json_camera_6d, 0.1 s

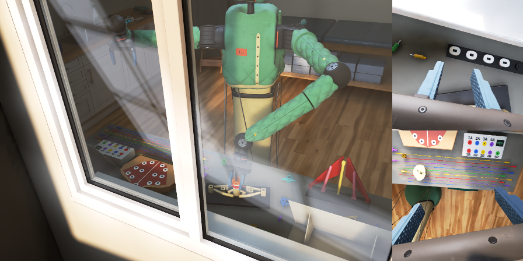R -383 -365 1969, 7 84 53, -97 -5 22, 110. L 181 257 1699, -17 98 8, -88 -19 44, 43. Base. Camera 2097, -7 -85 -53
{"right": {"position": [-0.383, -0.365, 1.969], "rotation": [-0.216, 0.534, -0.818, -0.974, -0.055, 0.221], "gripper": 0.110}, "left": {"position": [0.181, 0.257, 1.699], "rotation": [-0.450, -0.006, -0.893, -0.876, -0.191, 0.443], "gripper": 0.043}, "base": [0.000, 0.000, 0.000]}

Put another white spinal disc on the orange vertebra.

{"right": {"position": [-0.383, -0.366, 1.970], "rotation": [-0.216, 0.532, -0.819, -0.974, -0.055, 0.220], "gripper": 0.110}, "left": {"position": [0.172, 0.322, 1.702], "rotation": [-0.451, -0.006, -0.892, -0.874, -0.198, 0.443], "gripper": 0.043}, "base": [0.000, 0.000, 0.000]}
